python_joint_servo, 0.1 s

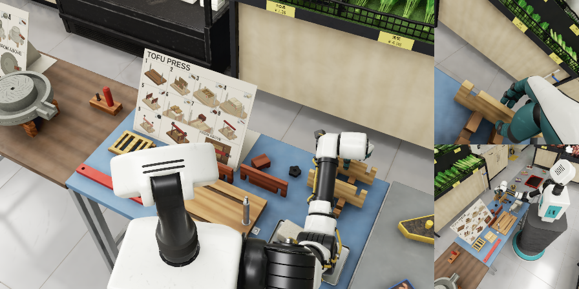R joints 32 14 78 2 -73 17, 599 -364 71, 0 0 -100, 94 -34 0, 29, tips 15 25 124, 24 69 125, 6 70 125, -10 40 66, -21 39 60. Torso joints 357. Base. Camera -345 -157 1228, 63 14 -76, 17 -98 -4
arm.servo_j([0.560, 0.238, 1.365, 0.031, -1.279, 0.298])
arm.gripper.move(0.029)
arm.move_thumb(0.015, 0.025, 0.124)
arm.move_index(0.024, 0.069, 0.125)
arm.move_middle(0.006, 0.070, 0.125)
arm.move_ring(-0.010, 0.040, 0.066)
arm.move_little(-0.021, 0.039, 0.060)
torso.move(0.357)
base.move(0.000, 0.000, 0.000)

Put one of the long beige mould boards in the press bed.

arm.servo_j([0.561, 0.237, 1.362, 0.030, -1.277, 0.298])
arm.gripper.move(0.023)
arm.move_thumb(0.015, 0.029, 0.124)
arm.move_index(0.024, 0.065, 0.125)
arm.move_middle(0.006, 0.065, 0.125)
arm.move_ring(-0.010, 0.041, 0.067)
